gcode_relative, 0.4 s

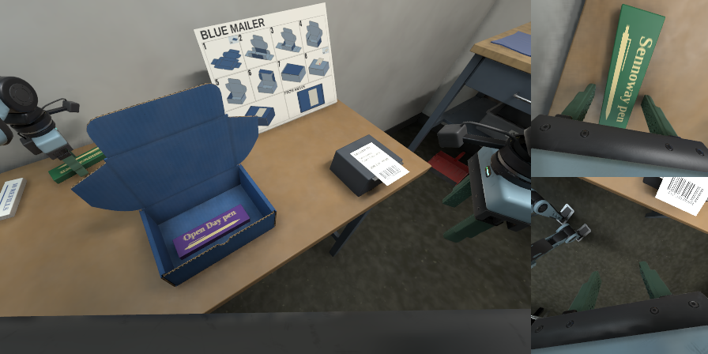R 351 -318 988, 0 1 -100, 90 -44 0, 61. L 588 515 864, -1 -1 -100, -68 -73 1, 73. Base. Head -1 52. Camera 182 -1 1319, 61 -1 -79, -1 -100 0

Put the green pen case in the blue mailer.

T2 G91 G1 X0.0 Y-0.7 Z-0.3 A0.0 B0.0 C0.0 S31.0
